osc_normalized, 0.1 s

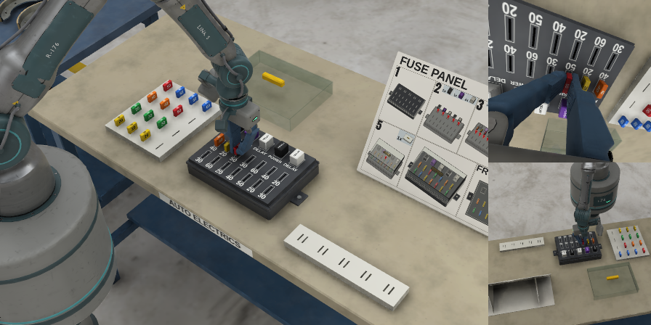R 451 -271 74, 0 4 -100, 18 98 4, 8. Base. Camera -552 -984 1221, 59 41 -70, 50 -86 -8

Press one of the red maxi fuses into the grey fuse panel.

[-0.004, 0.001, -0.026, 0.000, 0.000, 0.000, 1.00, 0.000, 0.000, 0.000]
